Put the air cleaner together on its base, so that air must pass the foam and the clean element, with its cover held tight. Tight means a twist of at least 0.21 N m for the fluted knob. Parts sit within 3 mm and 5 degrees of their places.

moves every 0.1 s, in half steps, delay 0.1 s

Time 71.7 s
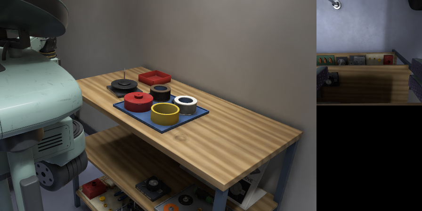C524 R392621548500600500434500575120e369588465

hold
R500494500
R500482500e500482500
R500466500e500466500
R500460500e500458500
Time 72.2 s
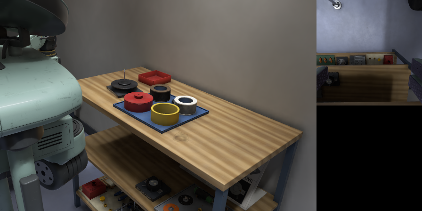C524 R392620548500600500434500575120e369587465

R500470500e498468501
R500484500e498484501
Re500496500
hold
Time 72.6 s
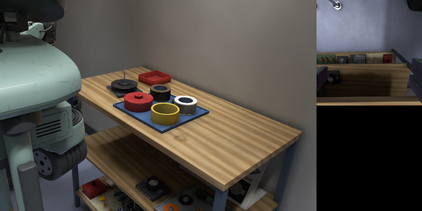C524 R392613548500600500434500575120e369580465

hold
hold
R525500487505514502500
R554502472510528505500
R580502456515542507500e479500465
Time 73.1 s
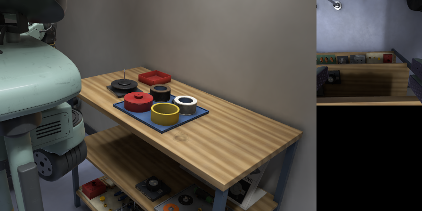C524 R394613547500600501436499577120e368580464

R596500446518552508500e478500463
R604500441520558510500e483500470
R606502441520558510500e486506479
R610502439520558510500e492506490
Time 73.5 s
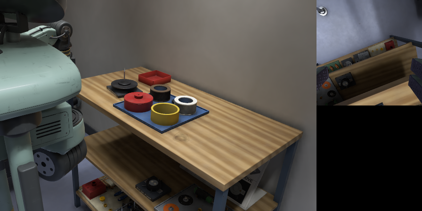C524 R409613538496599513462486591120e364580457

R612500439520560510500e498506501
R612500439518560508500e503504509
R612502439518558508500e509504520
R612502440517558507500e514502527
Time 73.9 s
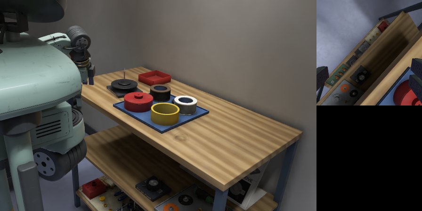C524 R435614524498595532510468594120e364581457

R617502436519560506500e521500535
R614500438517560507500e526498542
R614500438517560507500e533496550
R617502436518560504500e540492553
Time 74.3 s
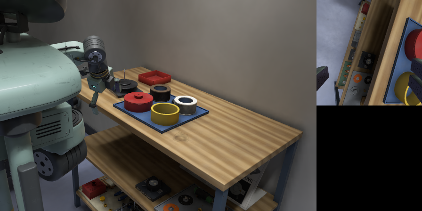C524 R459614511508590544549458577120e368580463

R617502436518560502500e547490555
R617500436518560502500e558488560
R619500434518560502500e567486563
R617500436517558500500e573486561
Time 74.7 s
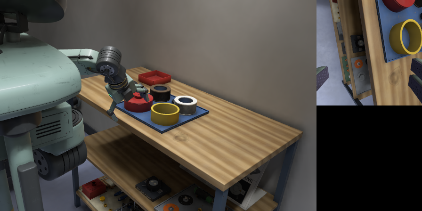C524 R480614499523585548574453547120e378577475

R616500437517558500500e584494563
R617500435518558502500e602514578
R617502435518558502500e608512570
R617502435517556500500e612510557
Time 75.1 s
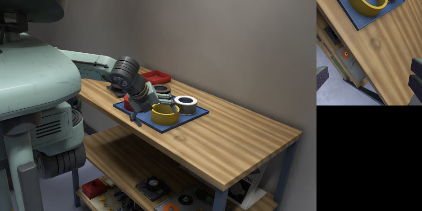C524 R507614484543578544587451501120e397576489

R616500433520556501500e621518554
R618500432522556501500
R617500436522554501500
R617500435522554503500e622510520
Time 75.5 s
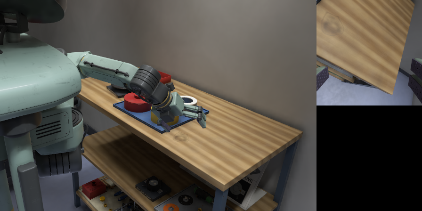C524 R531615470558574535581456460120e422578500

R615500435525552504500e626518514
R617502435527552503500
R617500435527552503500
R616498433529552502500e616516486
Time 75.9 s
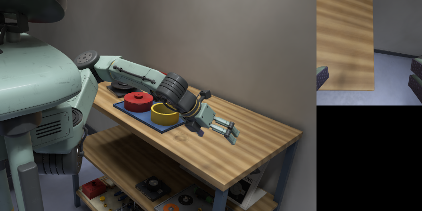C524 R555615456566571524560468427120e448579502

R615500435529548502500e615526482
R608502440528546501500e601514472
R599502445528542501500
R582500456523534500500
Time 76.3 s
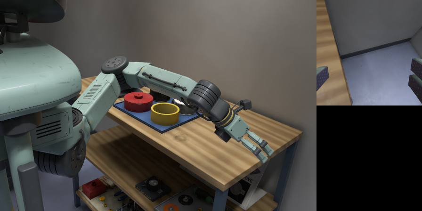C524 R578616443571570513531487406120e471581498

R564500466517526500500
R536500483508514499500
R513498495504506499500
R501498504
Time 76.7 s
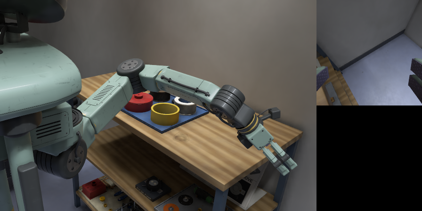C524 R592616435572569508512500401120e483581492

hold
hold
hold
B500501501
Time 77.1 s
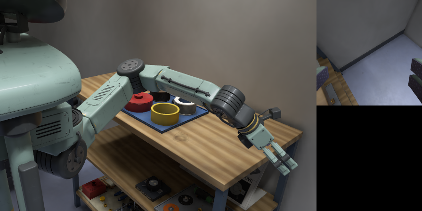C524 R592616435572568508511500401120e482581492

B502504502
B504509504
B507515507
B508520510
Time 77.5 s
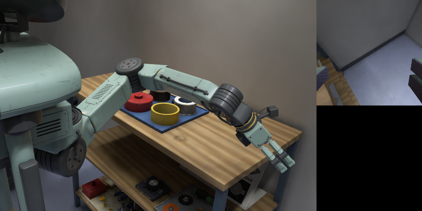C524 R591616439572568509512500401120e481581494

B510524512
B512528513
B514532515
B515535517
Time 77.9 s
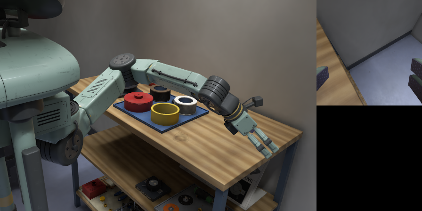C524 R585616457572568512516500401120e474581507

B516538519
B517541520
B518543521
B519544522
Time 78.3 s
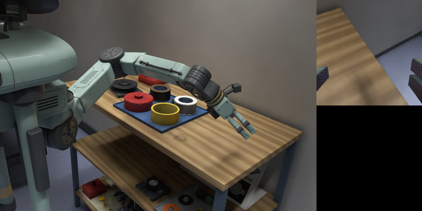C524 R575616484571568516521500402120e462581527

B519546522
B519546522
B519546522
B519544522
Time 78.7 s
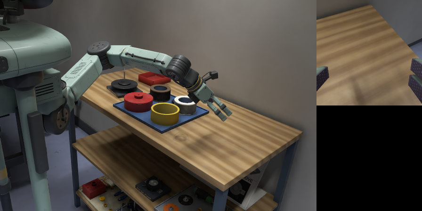C524 R561616515570568520527500404120e445581550

B518542520
B517540519
B516538519
B515535518
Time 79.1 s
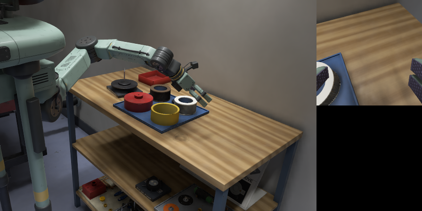C524 R546616542569568524533500406120e429581571

B513531516
B512528513
B510523511
B508518509
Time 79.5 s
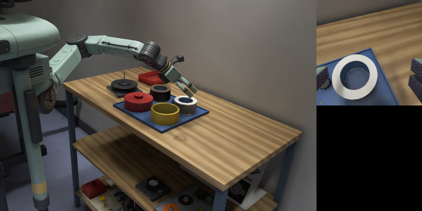C524 R536616560568568527537500407120e415581586

B506514507
B504509504
hold
hold
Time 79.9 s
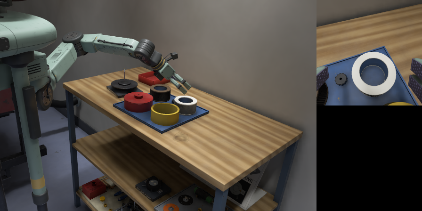C524 R530616569567568528539500408120e409581593

hold
hold
hold
R507526495
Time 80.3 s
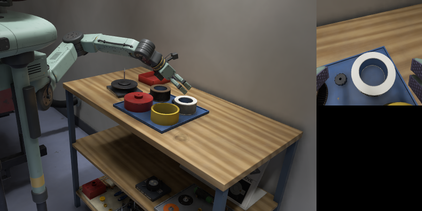C524 R530616569567568528539500408120e409581593

R514552493
R521568494
R523562498
R522558503
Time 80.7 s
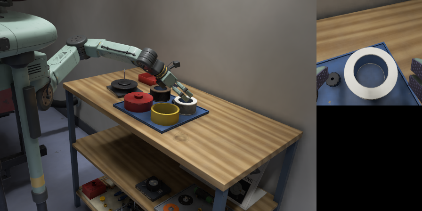C524 R533626568567569528539500408120e412585594

R522550507
R518544508
R515538507e511516500
R510522505
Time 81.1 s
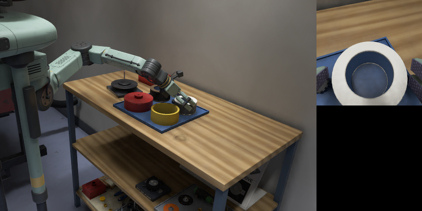C524 R537636570567569528539500408120e416591594

hold
hold
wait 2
R500500500500500500478
hold
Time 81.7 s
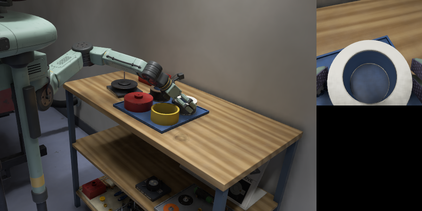C524 R538638570567568528539500408120e417592594

hold
hold
hold
hold
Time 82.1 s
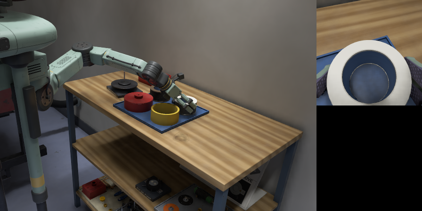C524 R538638570567568528539500408103e417592594

R500496500
R498474501500500500493
R494448502500500500504
R486428509
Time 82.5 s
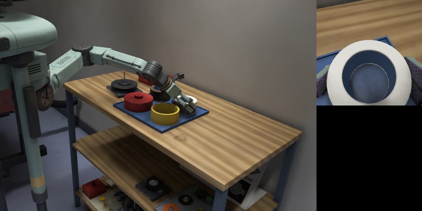C524 R538636570567568528539500408103e417591594

R478422516
R473432520
R475448520e467474501
R485474512e479486501
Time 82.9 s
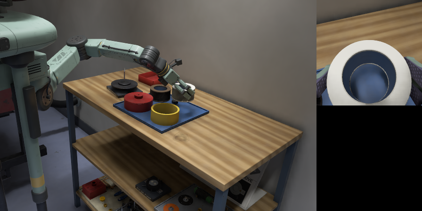C524 R534621573567569528539500408103e411585594

Re492496501
R500500500
hold
hold
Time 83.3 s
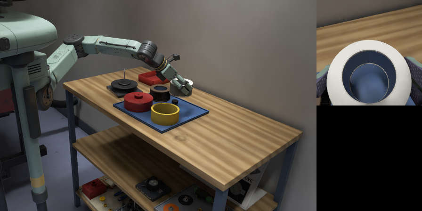C524 R532618574567568528539500408103e409583594

hold
R478494516500496500500
R455488533500490500500
R430480553500484500500e432486507
R416478562500480500500e420482503
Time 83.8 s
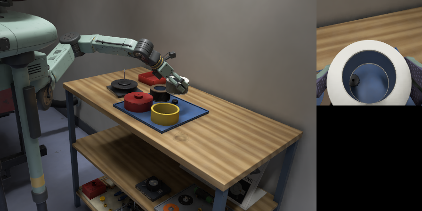C524 R526616579566568532543500410103e404583595

R408476569500476500500e413482500
R405476572500476500500e414490497
R404474575498476501500e413490493
R403476573499476503500e415490488
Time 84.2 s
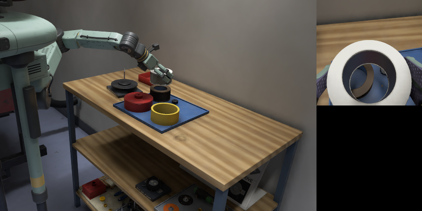C524 R507611594560568542557500418103e386580595

R401478574501474502500e418494485
R403478573500474500500e419498482
R402480576500474500500e422500479
R400482576501476502500e424500477
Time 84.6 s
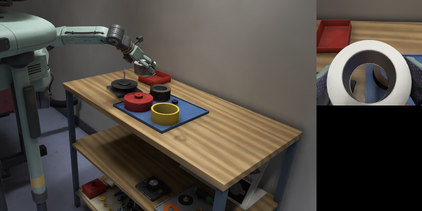C524 R486606609552568551571499429103e368579592

R402490571501476502500e430504476
R412502563500478500500e441510479
R437530548500482500500e455518487
R462556531500488500500
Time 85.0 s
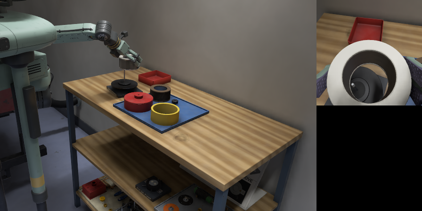C524 R467606623543568559581499442103e353580587

R480570516500492500500
R486570509
R491558505501496502500
R494542502
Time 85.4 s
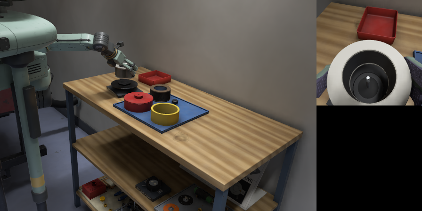C524 R463618627540568561584499446103e348587587

R498524501
R498510501
hold
hold
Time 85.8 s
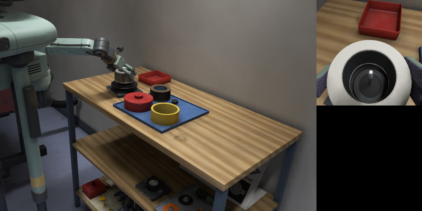C524 R462624627539569562585500447103e348590588

hold
R501502497
R500508494
R500514494
R499518498
R500518500
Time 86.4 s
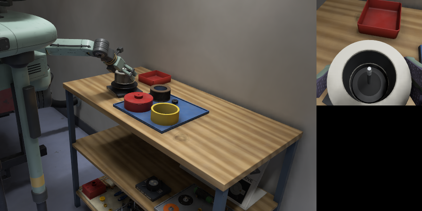C524 R462625626539568562585500447103e348590588

R500516500e500502500
R500510500e497498499
R500504500
hold
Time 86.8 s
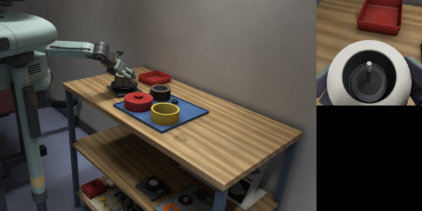C524 R462629626539568562585500447103e348591588

hold
R500504500500500500517
hold
hold
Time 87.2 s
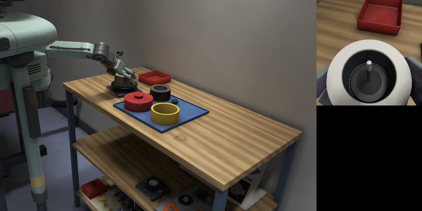C524 R462629626539568562585500447106e348591588

hold
hold
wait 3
R488478479500502500500
R477458453498506501500
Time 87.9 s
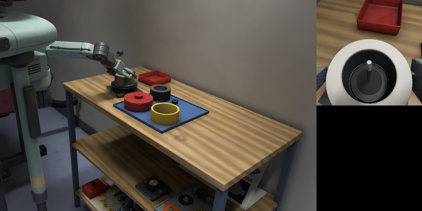C524 R462629626539568562585500447120e348591588

R482446419498512501500
R499452398498518501500
R529472385499524503500
R554494385499530503500e537478514
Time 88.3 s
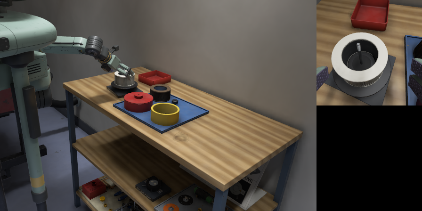C524 R459620611544569558580500440120e343587584

R569508386499532503500e558478524
R576512386498532501500e572482529
R577512389498530501500e584484532
R577512389496530501500e591484529
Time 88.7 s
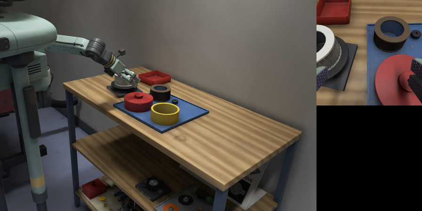C524 R470619590553570549568501426120e354582588

R575512390497532503500
R571512391499532503500
R571512391498530501500
R569512401498528501500e603510514
